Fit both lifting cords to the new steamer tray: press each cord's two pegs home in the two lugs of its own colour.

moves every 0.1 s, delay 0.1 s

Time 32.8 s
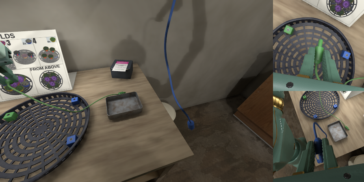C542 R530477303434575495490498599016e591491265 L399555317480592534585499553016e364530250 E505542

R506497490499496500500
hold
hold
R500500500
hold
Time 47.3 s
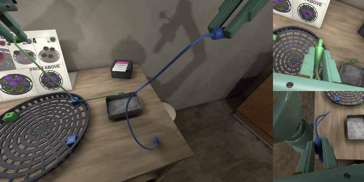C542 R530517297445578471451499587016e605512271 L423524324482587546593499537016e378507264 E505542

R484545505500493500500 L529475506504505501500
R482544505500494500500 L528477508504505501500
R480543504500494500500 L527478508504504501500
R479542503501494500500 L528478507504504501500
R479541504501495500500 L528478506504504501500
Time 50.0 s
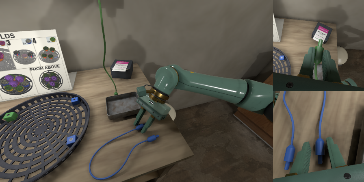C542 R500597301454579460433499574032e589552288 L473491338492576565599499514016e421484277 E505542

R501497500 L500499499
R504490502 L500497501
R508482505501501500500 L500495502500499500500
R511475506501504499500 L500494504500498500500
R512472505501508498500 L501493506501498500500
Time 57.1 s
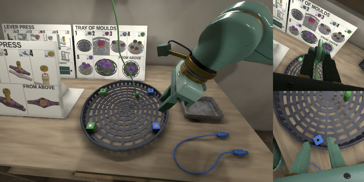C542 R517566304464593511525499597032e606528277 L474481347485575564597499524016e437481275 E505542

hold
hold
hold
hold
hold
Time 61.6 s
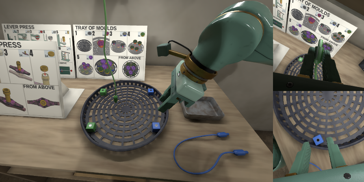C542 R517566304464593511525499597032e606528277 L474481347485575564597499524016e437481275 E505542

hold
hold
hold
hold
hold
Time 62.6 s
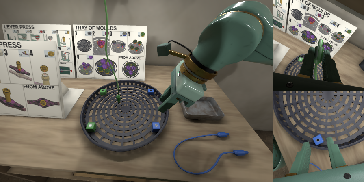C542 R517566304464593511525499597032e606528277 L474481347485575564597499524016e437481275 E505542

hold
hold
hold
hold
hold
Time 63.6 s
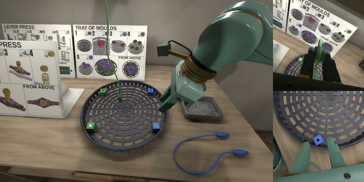C542 R517566304464593511525499597032e606528277 L474481347485575564597499524016e437481275 E505542

R503500500500508500500 L505522497498498499500
R504500500500512501500 L507532496496498499500
R503500500500514501500 L507537494495498499500
R503501501500516500500 L507541492494497499500
R502501501501517500500 L505543490494495498500
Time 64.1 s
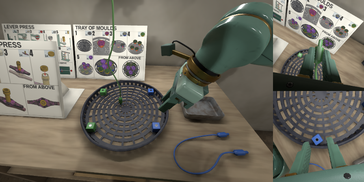C542 R519567304465592516541499591032e607528276 L477493346484578560596499526016e432484279 E505542

R499501501501517500500 L500543488493494497500
R497501501500516500500 L496542485492493497500
R495500501500516500500 L492540483491492497500
R493500501501517501500 L490539481491491497500
R492500501501517501500 L488538479491490496500
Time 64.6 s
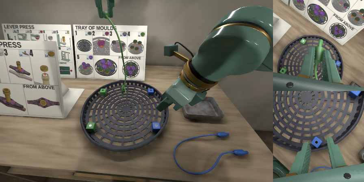C542 R518567305472592527567499574032e605527278 L476517339482586548593499538016e424492285 E505542

R491501502501517500500 L485538477490490495500
R490501502501517500500 L484538477490490495500e477524510
R489501501501516500500 L484537478490489495500
R488502501501516500500 L483536478491489495500
R485504502502517501500 L482536477491490494500
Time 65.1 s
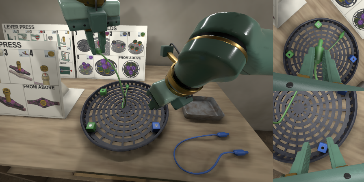C542 R513568306481591536587499550032e596524282 L469538327482594529584499555016e412503290 E505542

R481507502503516501500 L481536475490490493500
R479509503504516501500 L480535473490490493500
R476512504506516502500 L479533472491490492500
R472514504507515502500 L479531471491490492500
R469516504508515501500 L478530471491491491500
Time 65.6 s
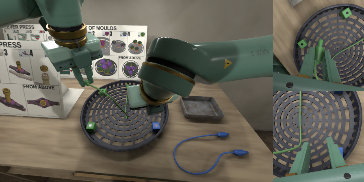C542 R503573308492588546598499520032e580522289 L458557313491599511572499570016e396521290 E505542

R469516504509514500500 L478528471491491491500
R471515503508513500500e452497503 L479525473492492492500
R476513503507512500500e457494499 L482522476494493493500
R481510502506509500500e464495497 L486517481495495494500
R486507501504506500500e474498497 L490512487496496495500
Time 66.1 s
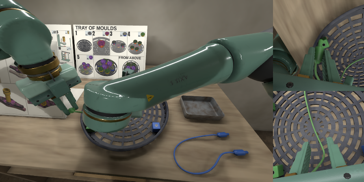C542 R489580310503582557600498496032e555521292 L449571300504600497560500580016e379538280 E505542

R493503500502503500500 L495506493
hold
hold
hold
hold
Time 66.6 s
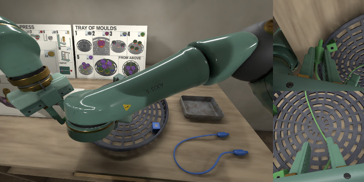C542 R484583311509579561599498488032e548520291 L445575295510599493556500583016e375541274 E505542

hold
R501500509
R501500521
R502500531
R503500538
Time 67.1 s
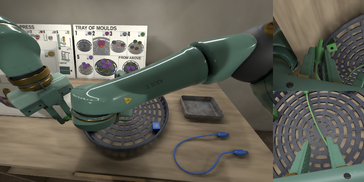C542 R484583317509579561599498488032e549521292 L445575295510599493556500583016e375541275 E505542

R504500543
R504500545
R503500543
R503499539
R502498530
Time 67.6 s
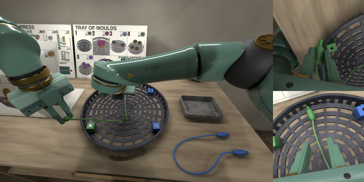C542 R486584340509579561599498488032e551526293 L445575295510599493556500583016e375541274 E505542

R502497521
R501498511
hold
hold
hold
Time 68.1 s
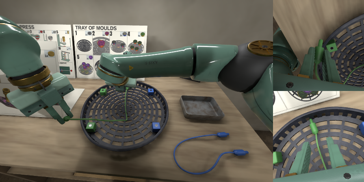C542 R487583348508579561599498488032e551528294 L445575295510599493556500583016e375541275 E505542

hold
R500503504500497501500
R499507510500493501500
R499511516500490500500
R499515519500488500500
R499518520500491500500
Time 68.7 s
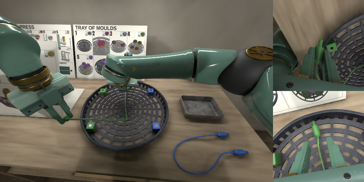C542 R486586352503579561600499497032e553532294 L445575295510599493556500583016e375541274 E505542

R499520519501495500500
R499518515
R499514511
R500508506500500501500
hold
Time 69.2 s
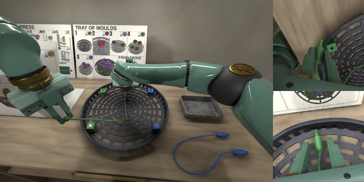C542 R486596361497579561600498506032e552541295 L445575295510599493556500583016e375541274 E505542

hold
hold
hold
R500499500500500500468
hold
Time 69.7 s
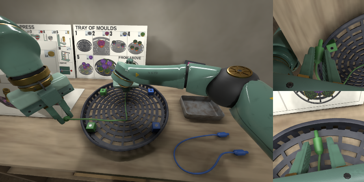C542 R486597362497579561600499506032e552542295 L445575295510599493556500583016e375541275 E505542

hold
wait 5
R499499499
hold
hold
hold
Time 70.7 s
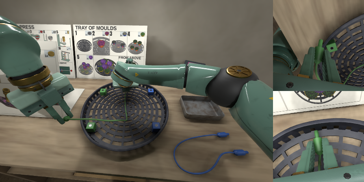C542 R486597362497579561600499506016e551541295 L445575295510599493556500583016e375541275 E505542

R501489497496500499500 L511498499499498498500
R502479494492501499500 L522497499497497495500
R507474491488503499500 L530496499496497493500
R512475490486505500500 L533496498496496493500
R519480490485508500500 L533495498496496493500
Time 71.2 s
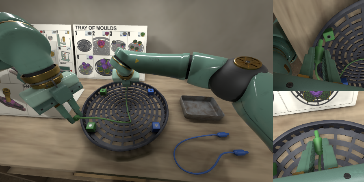C542 R488588360499586551600499504016e551536295 L455574295517598489553500585016e379543280 E505542

R524486490485511500500 L532495499496496493500
R527490490486513501500 L529495500496496493500
R528492490486513501500 L527496500497496493500
R529493490486513502500 L527496500497496493500
R528493490486513503500 L527496500497497494500
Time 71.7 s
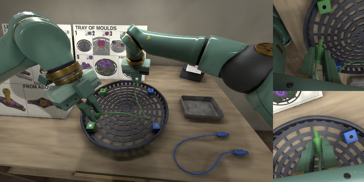C542 R501582354505597525599499483016e554530294 L471572295530594484546500589016e388547289 E505542

R528492491486513503500 L527496500497497494500
R527492491486513504500 L527496499497496493500
R526492491486513505500 L528495499498496493500
R526491491487513505500 L528496499498497494500
R527491492487513506500 L528496500497497494500
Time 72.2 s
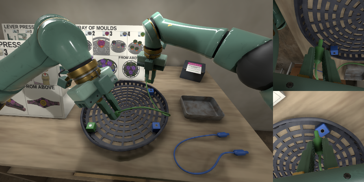C542 R516578350500600499592500460016e561528294 L486570295541589482540500591016e398552295 E505542

R526491492488513507500 L527496501497496493500
R525491492488512507500 L527496501498496493500
R524491492488512507500 L527495500498497493500
R524490492489513508500 L527494499498497493500
R524490493489513509500 L527495499498496493500
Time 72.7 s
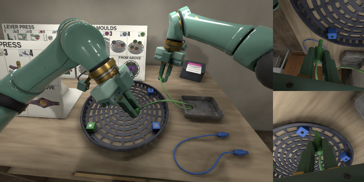C542 R529574346484597479579500439016e570527293 L501567296553582480535500594016e408557299 E505542

R524490493489512510500 L527495499498496493500
R523490493490512510500 L526495499498497493500e520513503
R523490493491513510500 L526496500498497493500
R523490493491513511500 L527496500498496493500
R523490493492513511500 L527496500498496494500
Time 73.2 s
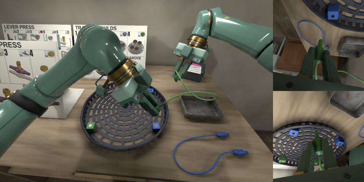C542 R542569342460586469562500422016e583529290 L516565296564574481529501596016e418563301 E505542

R523490493492512512500 L527495500499496493500
R523489494493512512500 L527495499499496493500
R523490494494512512500 L526494499498497493500
R521491495495511511500 L524494500499497494500
R519492496495510510500 L521496500499497495500
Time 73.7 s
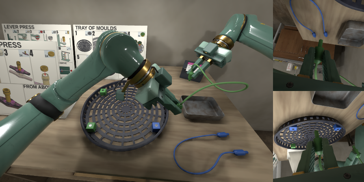C542 R554564339438572470544501410016e597534284 L529563296573566482523501597016e429567302 E505542

R514494497496508508500 L515497499499498496500
R511495498498505506500 L511498499500499497500
R506497499 L506498499500499498500
R502498499500501501500
hold
